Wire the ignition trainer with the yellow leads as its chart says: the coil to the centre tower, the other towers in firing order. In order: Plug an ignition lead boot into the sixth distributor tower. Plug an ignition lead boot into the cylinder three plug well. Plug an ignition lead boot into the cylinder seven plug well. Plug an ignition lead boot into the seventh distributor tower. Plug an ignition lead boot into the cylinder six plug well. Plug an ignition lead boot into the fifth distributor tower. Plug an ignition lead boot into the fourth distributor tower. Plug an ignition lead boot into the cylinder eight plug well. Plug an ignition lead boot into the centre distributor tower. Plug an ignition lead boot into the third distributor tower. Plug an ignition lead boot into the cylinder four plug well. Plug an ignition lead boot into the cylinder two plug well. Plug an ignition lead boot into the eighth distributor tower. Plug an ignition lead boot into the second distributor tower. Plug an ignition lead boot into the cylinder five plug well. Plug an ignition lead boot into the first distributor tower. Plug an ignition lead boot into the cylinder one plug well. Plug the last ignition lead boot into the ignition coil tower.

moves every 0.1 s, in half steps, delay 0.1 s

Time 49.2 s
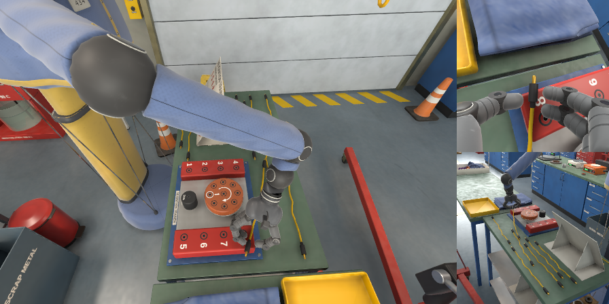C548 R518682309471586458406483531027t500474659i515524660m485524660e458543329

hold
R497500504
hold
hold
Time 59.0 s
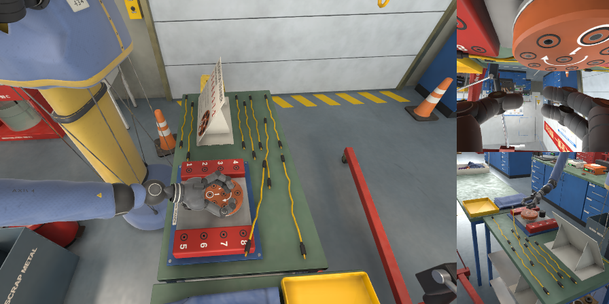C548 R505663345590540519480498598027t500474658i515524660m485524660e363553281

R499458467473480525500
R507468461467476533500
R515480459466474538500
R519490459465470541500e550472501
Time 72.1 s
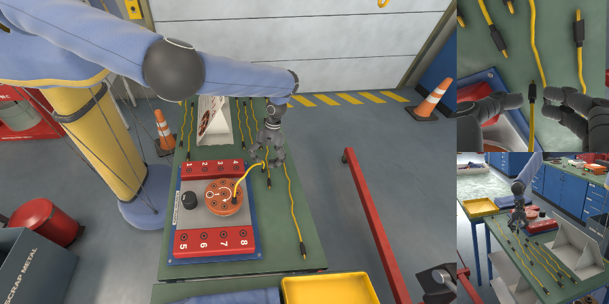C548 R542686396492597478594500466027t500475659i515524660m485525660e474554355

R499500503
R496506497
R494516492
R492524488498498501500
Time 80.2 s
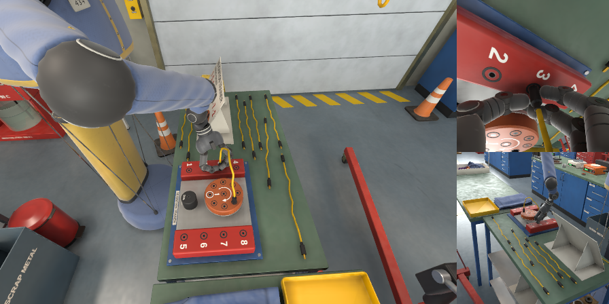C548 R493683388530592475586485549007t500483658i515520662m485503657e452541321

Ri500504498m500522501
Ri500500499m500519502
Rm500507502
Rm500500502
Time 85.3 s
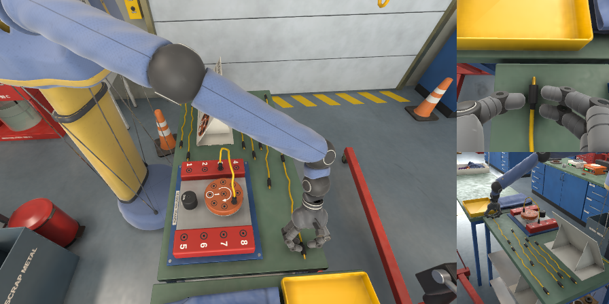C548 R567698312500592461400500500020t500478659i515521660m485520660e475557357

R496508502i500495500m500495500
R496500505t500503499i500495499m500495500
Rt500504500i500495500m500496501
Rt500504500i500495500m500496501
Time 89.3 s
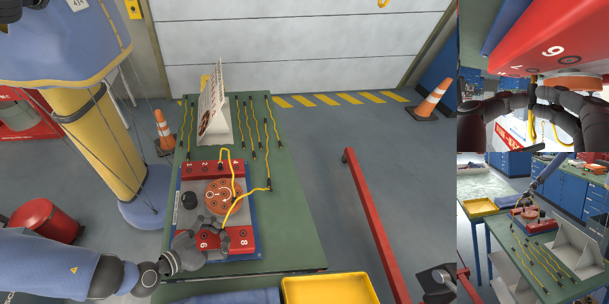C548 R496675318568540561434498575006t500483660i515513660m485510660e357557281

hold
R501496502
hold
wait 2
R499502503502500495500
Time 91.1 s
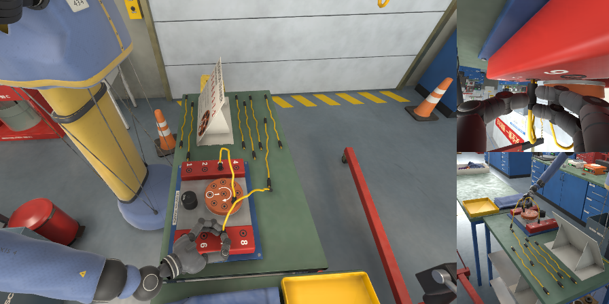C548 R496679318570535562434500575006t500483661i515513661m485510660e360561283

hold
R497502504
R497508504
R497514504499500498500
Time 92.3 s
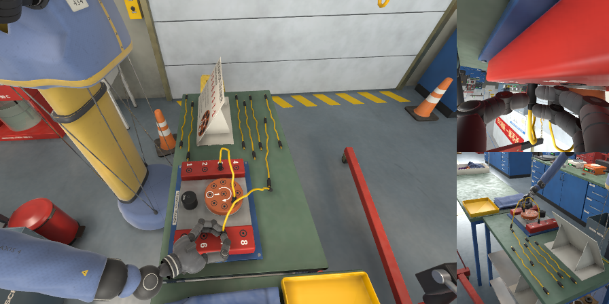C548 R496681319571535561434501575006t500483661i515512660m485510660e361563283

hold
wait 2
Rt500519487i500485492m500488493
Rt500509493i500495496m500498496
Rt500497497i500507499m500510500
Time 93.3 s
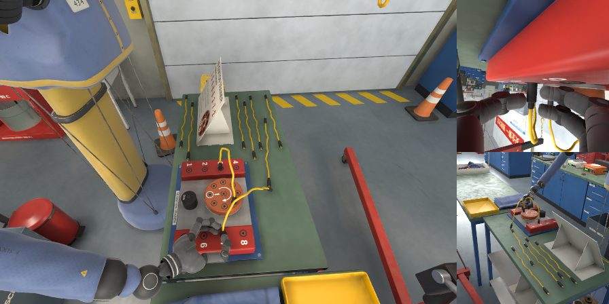C548 R496680319571535561434501575022t500477660i515521660m485521660e360562283

Rt500500499
hold
Rt500501500
R495492498
R490486494
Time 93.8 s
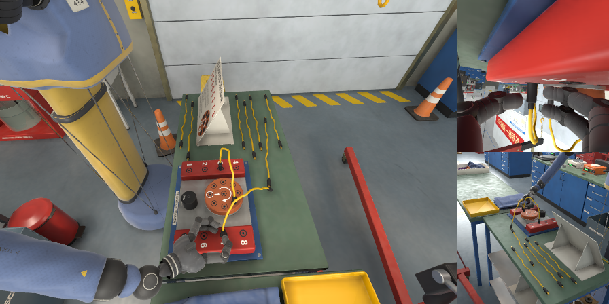C548 R496680319571535561434501575028t500474659i515524660m485525660e360562283

R484470486501502502500
R481446476506506508500
R492420475515516520500
R516396487527526535500
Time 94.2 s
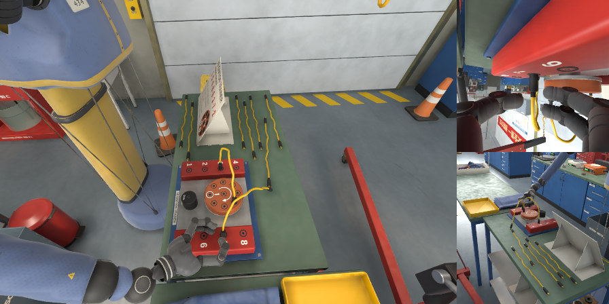C548 R493674315571536560436498577028t500474659i515524660m485525660e355557281

R545386513536536549500
R565394543538542561500
R580412569537546568500
R592438587532548571500e572502501
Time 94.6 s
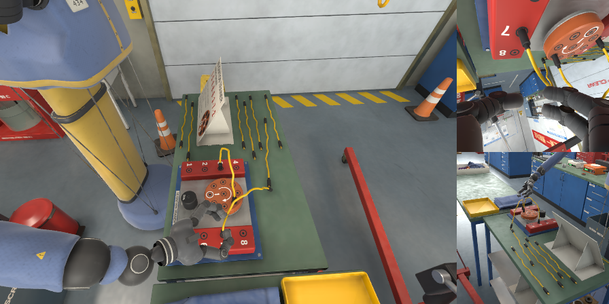C548 R502652317572547552466459585027t500474659i515524660m485525660e348545280

R592464592523546567500e611512506
R586482584512544559500
R580492580505546554500
R569502573501548545500
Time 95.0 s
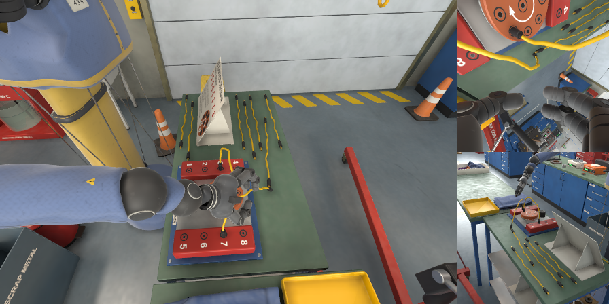C548 R521644335559571539523440576027t500474659i515524660m485525660e368547281

R561510565498550539500
R556520561496552536500
R552532561495558534500e646520557
R542548559495564530500e636522563
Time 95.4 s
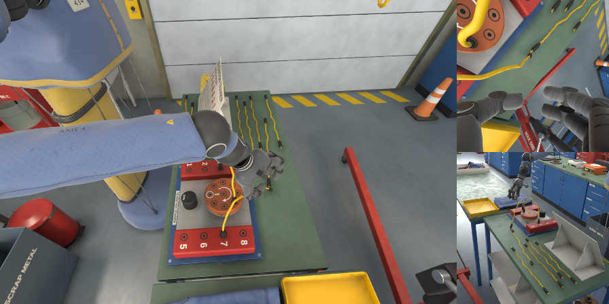C548 R535647348546587519566452558027t500474659i515525660m485525660e398552289

R536556560495568525500e632530574
R523568562495572521500e623542581
R516580562495576516500e616550589
R506588560495576512500
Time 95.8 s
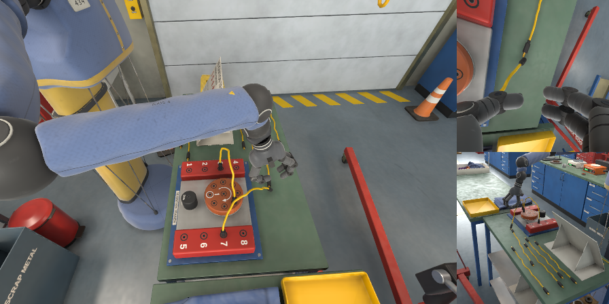C548 R543659360532595498593469517027t500474659i515525660m485525660e426558304

R498592557495572507500
R493586544494556505500
R492574524496536502500
R495552507498520501500
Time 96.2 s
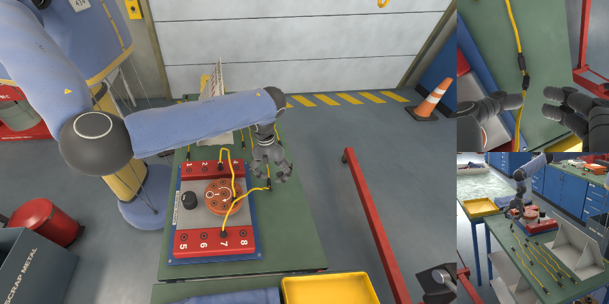C548 R544679371520596481591475468027t500474659i515525660m485525660e444571321

R495528498
R497512499
hold
hold
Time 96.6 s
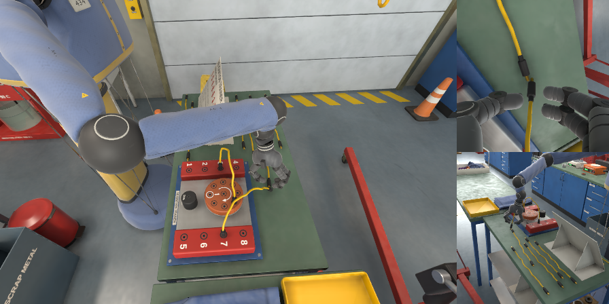C548 R543686371518596479588475461027t500474659i515525660m485525660e445575325

hold
hold
hold
R496498502
hold
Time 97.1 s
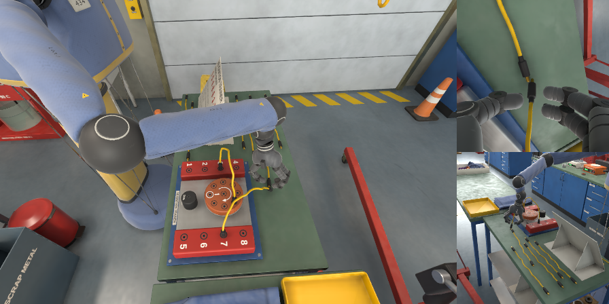C548 R544687371518596479589475461027t500474659i515525660m485525660e445575325

hold
hold
R499506498e501500502
R500516496e498504501
R501524493499498498500e496512502
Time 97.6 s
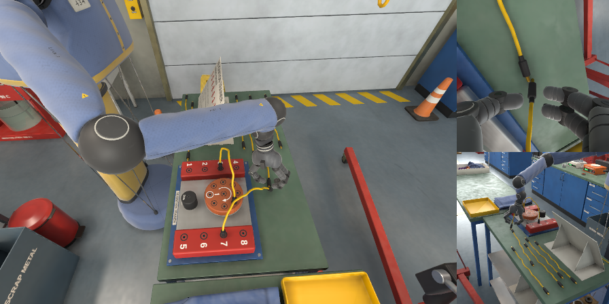C548 R543688370518596479589475461027t500474659i515525660m485525660e445575325

R501530493499496498500e495516503
R499528494
R500518496
R499506498
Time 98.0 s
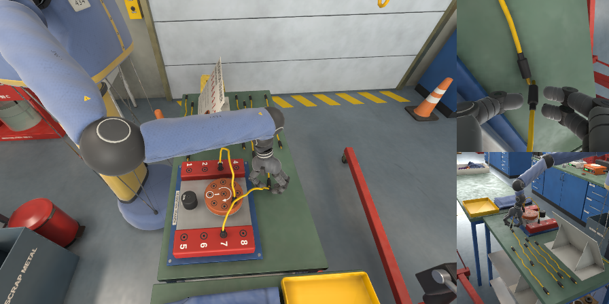C548 R544694368519596479589475462027t500474659i515525660m485525660e444578325

R498498501
hold
hold
Rt500504500i500496500m500495500
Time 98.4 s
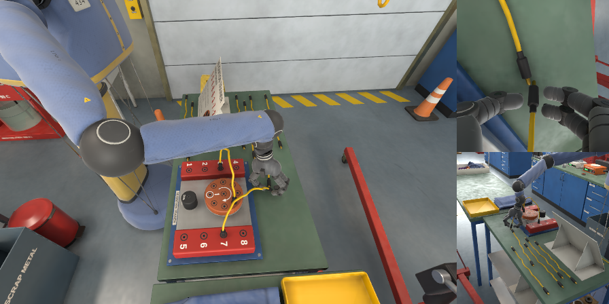C548 R544696368519596479589474462027t500474659i515525660m485525660e444578325

Rt500505500i500495500
Ri500495500m500495500
Rt500503500i500495500m500495500
Rt500503500i500495500m500495500
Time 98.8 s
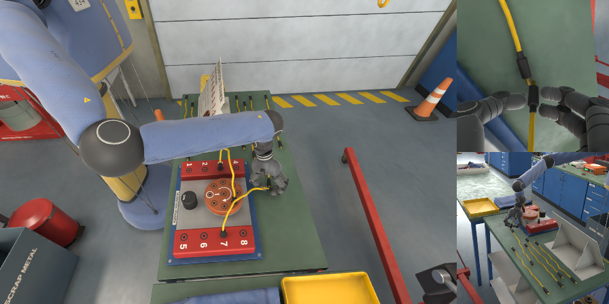C548 R544696368519596479589474462018t500479659i515520660m485520660e444578325

Ri500495500m500495500
Rt500503500i500495500m500495500
Rt500504500i500495500m500495500
Rt500499500i500500499m500495500
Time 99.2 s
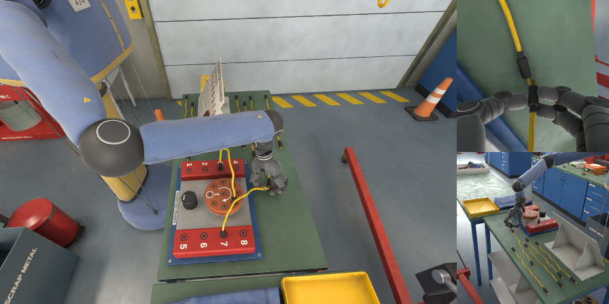C548 R544696368519596479589474462011t500481659i515516661m485514660e444578325

R499498503t500502498i500497498m500497498
R499496503t500509494i500491495m500493495
R499488503t500514492i500489494m500491494
R498476501502498499500
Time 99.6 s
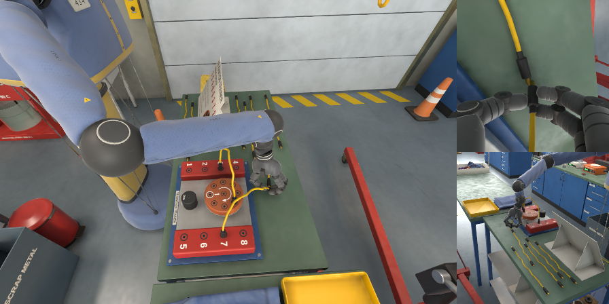C548 R544695368519596479589474462008t500483657i515515660m485512660e444578325

R497452495503496501500t500512494i500488494m500491495
R499428485503492501500
R498404470504482503500t500512493i500487493m500490494e482448460
R494394454507472505500t500514492i500485492m500488494e468436447
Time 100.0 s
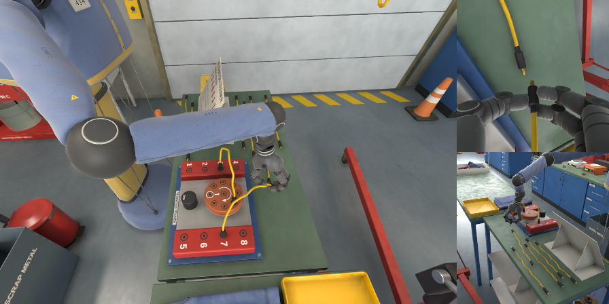C548 R544684365520596482591475467007t500483658i515515661m485512660e442574321

R481392442511464503500t500516491i500484491m500487493e446438434
R465396437513458503500t500516490i500483490
R447406433512454498500
R434418433511452495500
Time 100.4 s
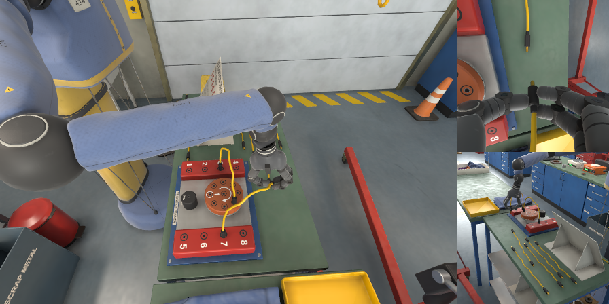C548 R539661352522597495597478493007t500484658i515515661m485511660e430560307

R417438439509450491500
R408452448507448487500
R400468459503444485500e357470441
R399480471496440479500e358470452
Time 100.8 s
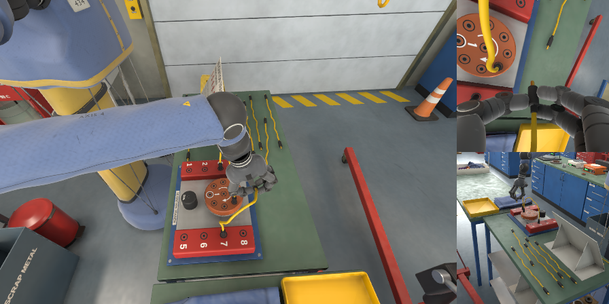C548 R521648340529595510591469528007t500484658i515515661m485511659e402552290

R400494480487436475500e358474461
R409508493477432473500e373478471
R424520505469428471500
R445532515459426472500
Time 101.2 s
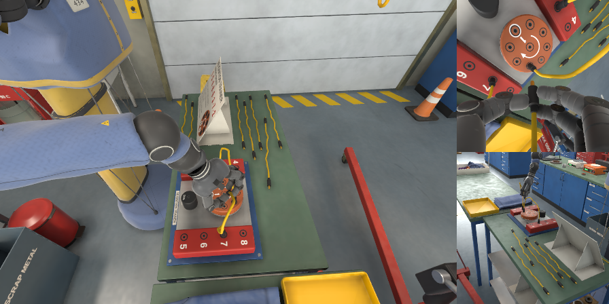C548 R501648336541590514558463572007t500484658i515515661m485511659e373546281

R468544521453432475500
R487554523454442481500
R500560522459452485500
R509554518473470491500
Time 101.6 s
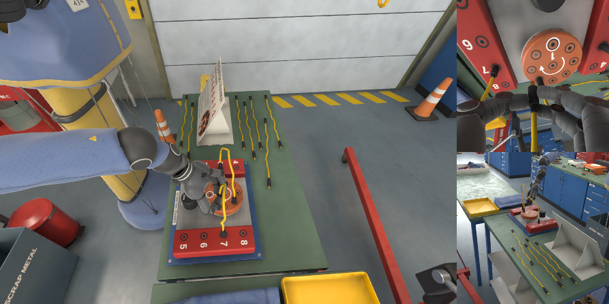C548 R496659340550586506510487599007t500484658i515515661m485511659e364547280

R512544510487486496500
R509528504
R504514503
Rt500515492m500489494
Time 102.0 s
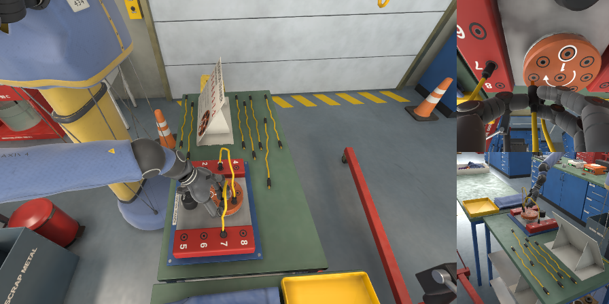C548 R498668341552585503499496600007t500484658i515515661m485511659e368552282

Rt500512494i500486491m500491495
Rt500511495i500486492m500492496
hold
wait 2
R499500503503498496500
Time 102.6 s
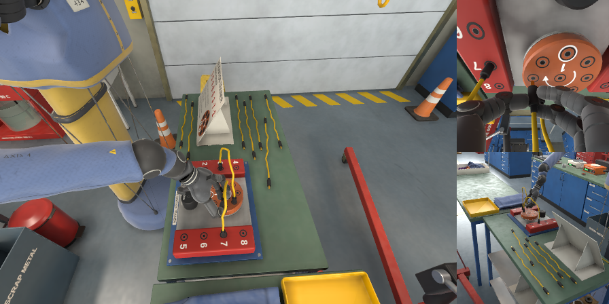C548 R498668341552585503500496600007t500484658i515515661m485511660e369553282

R499504503504498495500
R499508503504500495500t500512494i500485491m500491495
R499510503504500495500t500511494i500486491m500492496
R499512503
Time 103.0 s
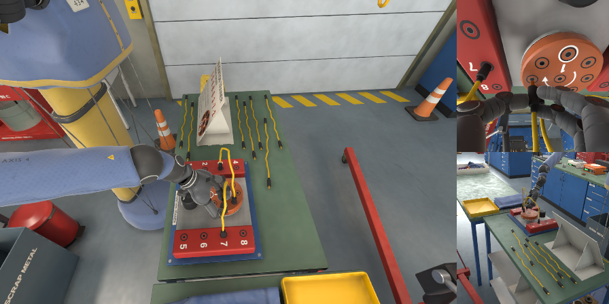C548 R499670342554584506499493600007t500484658i515515661m485511660e367553282

R499510503
R499506503
R499504503i500485490m500491495
R499504503t500513493i500484490m500490494
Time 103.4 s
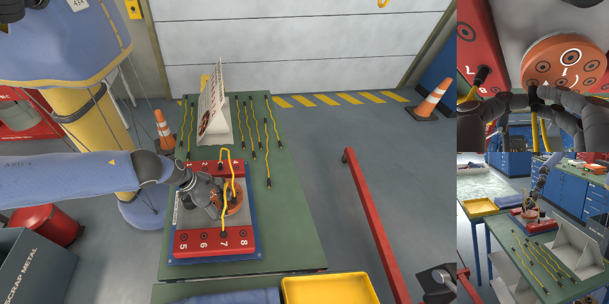C548 R499672342555583507499493600007t500483658i515515661m485511660e367554282

Rt500515492i500482489m500488494
Rt500516491i500482488m500488493
hold
hold
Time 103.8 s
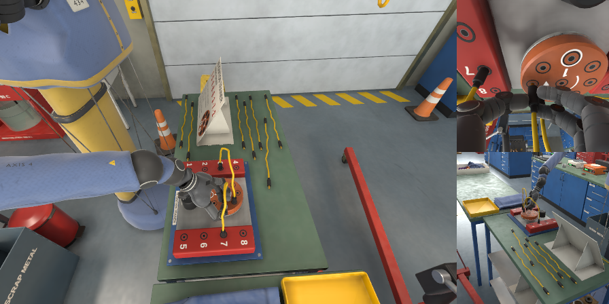C548 R499673341555583507499492600007t500484658i515515661m485511660e367554282

R497504504499500498500
R497508504501500497500
R497516504500500496500
R497522504500500496500e501506502
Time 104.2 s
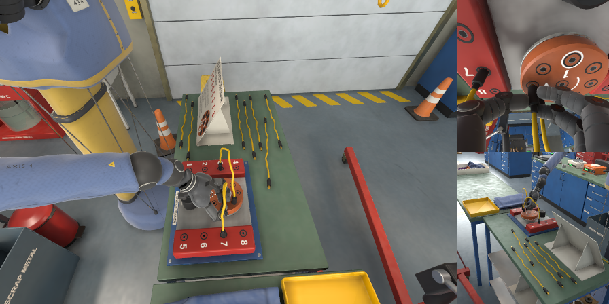C548 R499673341556582507499492600007t500484658i515515661m485511660e367555282

R497522504500500496500
R499520503501500497500t500516490i500484491m500487492
hold
R497516504
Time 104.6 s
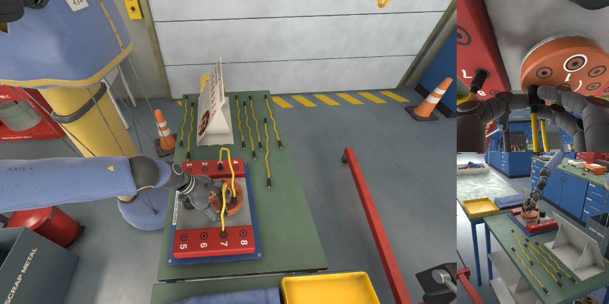C548 R499675341558581507499492600007t500484657i515516660m485511659e366555282

R497506504
R497498504
R497496504
R498496505501500497500
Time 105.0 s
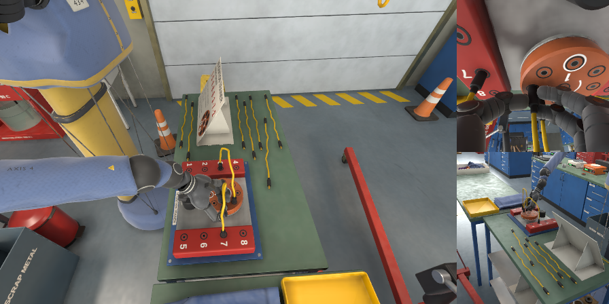C548 R499675341558581507499492600007t500484657i515515660m485511659e366555282

hold
hold
Rt500513493i500488494m500490495
Rt500504498i500496498m500496498
Rt500499500i500501500m500501500
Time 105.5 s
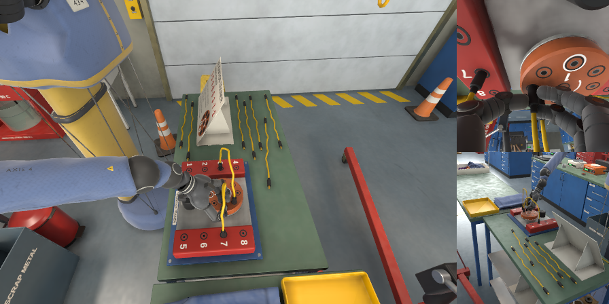C548 R499675341558581507498492600007t500483657i515515660m485511659e366555282

Rt500498500i500503500m500502500
Rt500496500i500504500m500503500
Rt500496500i500505500m500504500
Rt500491501i500507500m500513500
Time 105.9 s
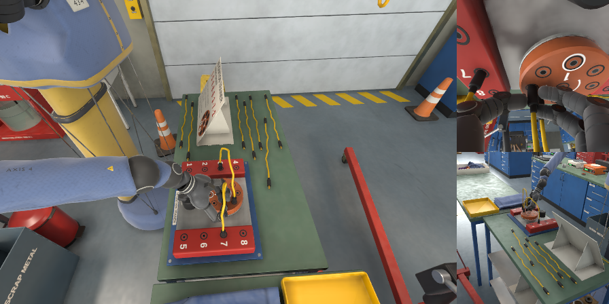C548 R499675342558581508498492600013t500480658i515518660m485513660e366555282

Rt500493501m500511500
Rt500497501m500508500
hold
hold
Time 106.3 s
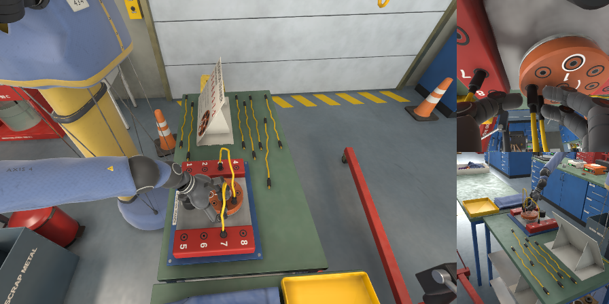C548 R499675342558581508498492600027t500474659i515524660m485524660e366555282

hold
R498496501
R494488501
R486476503
R471454506500502500500
R459430508
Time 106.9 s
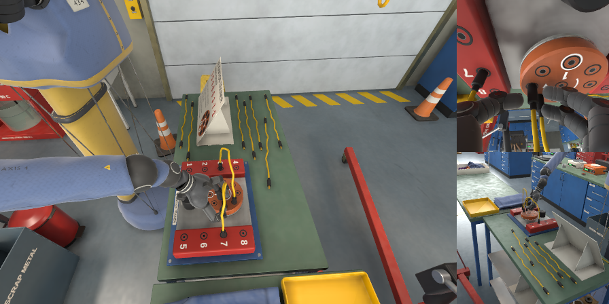C548 R498673342559581508498492600027t500474659i515524660m485524660e364553281

R456406523497500504500
R459396539497498511500
R481390559495492516500
R505394571495488521500e572486504
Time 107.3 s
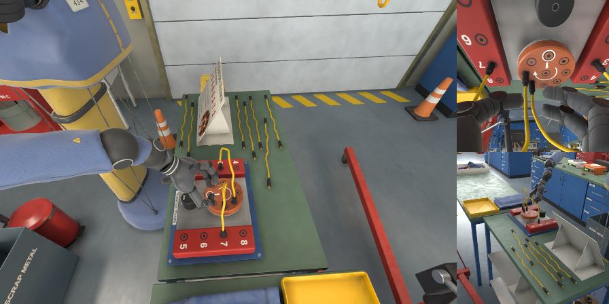C548 R488654346556582506499493600027t500474659i515524660m485524660e356545280

R533412573492486524500e621492512
R552428570491486527500e651496523
R562448563488484529500e663498533
R569468555484482526500e665500545
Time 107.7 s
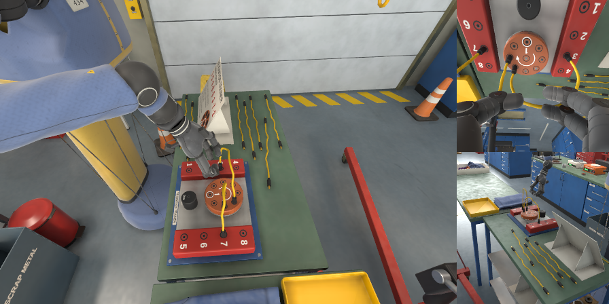C548 R493635361543590507490497599027t500474659i515524660m485524660e378544282

R574484547483480524500e658494554
R577498544483476524500e655486564
R580516538478472523500e652462572
R583532529474466520500e644448579
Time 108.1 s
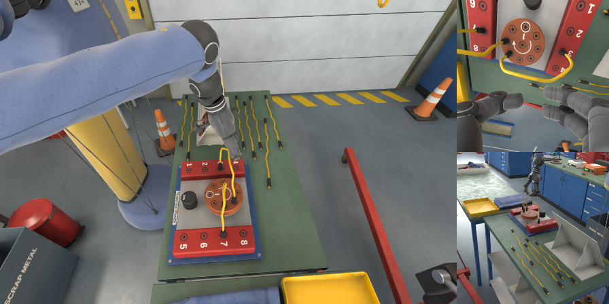C548 R509632370525597502474504596027t500474659i515524660m485524660e412542293

R584546524474460520500e635470588
R583566522473452521500e625504595
R578582521472446519500e618520603
R573596519472442519500
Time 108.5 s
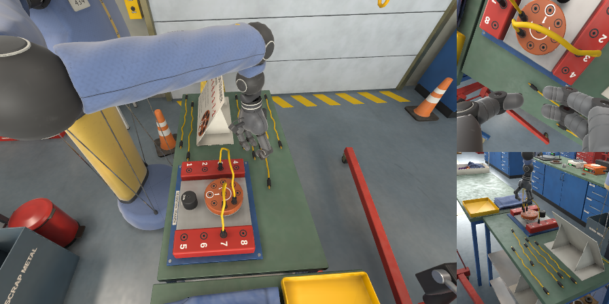C548 R527643375510599490444514582027t500474659i515524660m485524660e443536312

R564606519472438524500
R551618521473434525500
R539618523477434525500e580546621
R523608519481444523500e573520620
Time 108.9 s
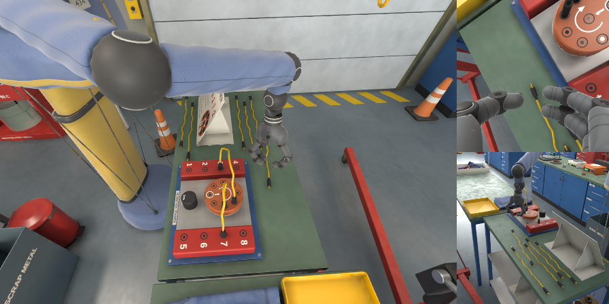C548 R542667378501596473411513544027t500474659i515524660m485524660e465544338

R514590515484456517500e559504607
R506570512489470510500e538516577
R501548506494484505500
R499530503498492501500
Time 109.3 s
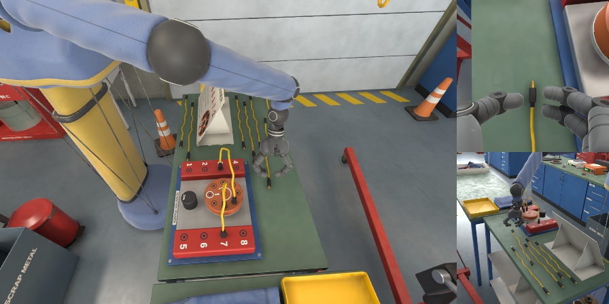C548 R546688381497592462401501511027t500474659i515524660m485524660e477547359

R499514503
hold
hold
hold
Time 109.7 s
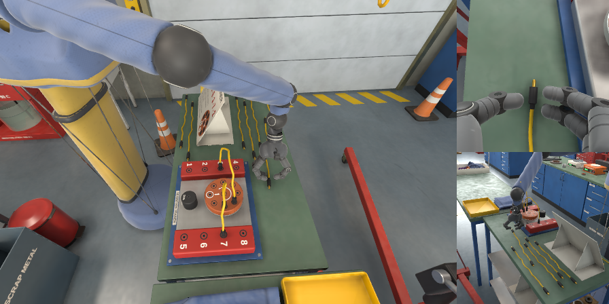C548 R546693381498592461400501507027t500474659i515524660m485524660e478550361

hold
R497518504500502500500t500506500i500495500m500495501
R497536504
R497536504i500495500m500495500
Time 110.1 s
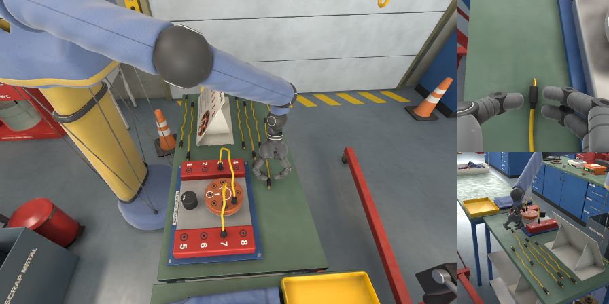C548 R546694381498592461400501508026t500475659i515523660m485524660e478551362

R500522504500500500500t500503500i500495500m500494500
R497510504t500502500i500495500m500494500
R497502504t500502500i500495500m500496501
Rt500503500i500495500m500496501
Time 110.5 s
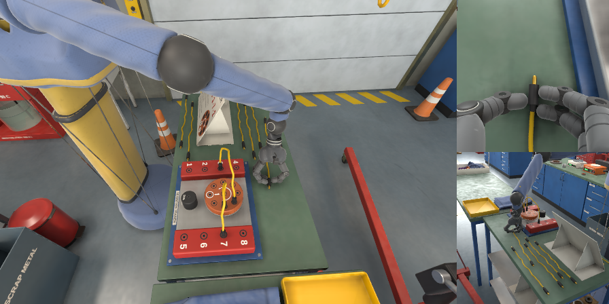C548 R546700381497592461400500508013t500481659i515517660m485516659e478555364

Rt500504500i500495500m500496501
Rt500500499i500499499m500501501
Rt500506496i500494497m500497499
Rt500512492i500489493m500491495
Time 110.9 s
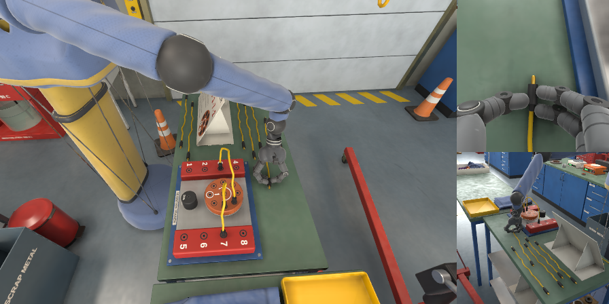C548 R546700382497592462400500508009t500482659i515514661m485514659e478556364

R498492501t500517489i500485491m500487493
R499478498
R500450487503504496500t500517490m500487494
R498426470509510495500t500513492i500487493m500490495e482448444
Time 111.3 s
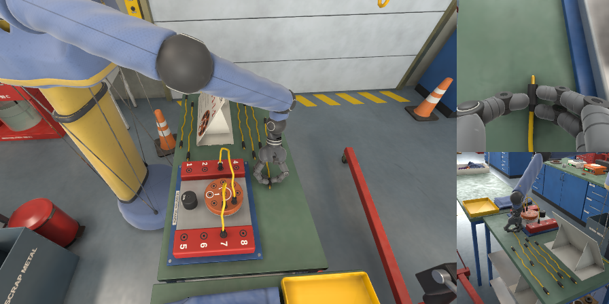C548 R546698381497592461400500508009t500483659i515514660m485514659e478554363

R496412444516516492500t500514492m500489495e463432411
R493408429523522488500t500516490i500485492m500487493e441436386
R490408424528526485500t500518488i500483490m500486492e424448375
R488414428531526486500t500518489
